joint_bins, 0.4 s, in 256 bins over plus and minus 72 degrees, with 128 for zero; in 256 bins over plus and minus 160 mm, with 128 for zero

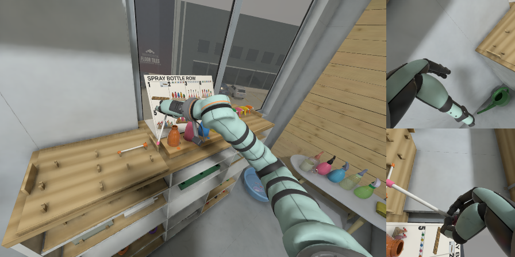R joints 61 59 -11 124 68 -79 11, 604 -197 202, 78 -15 -61, 44 82 36, 0, tips 14 30 90, 16 45 92, 5 37 56. L joints 34 112 34 103 150 -122 74, 411 373 336, 0 0 -100, -100 0 0, 81, tips 13 10 103, 18 -89 104, 3 -90 105. Torso joints 131. Base. Head -31 19. Camera 226 -48 415, 68 -49 -55, -50 -85 15

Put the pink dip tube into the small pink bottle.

117 144 147 108 160 159 46 0 128 128 128 128 128 128 128 128 128 128 128 128 128 128 128 128 255 128 128 128 128 128 128 128 128 128 128 128 128 128 128 128
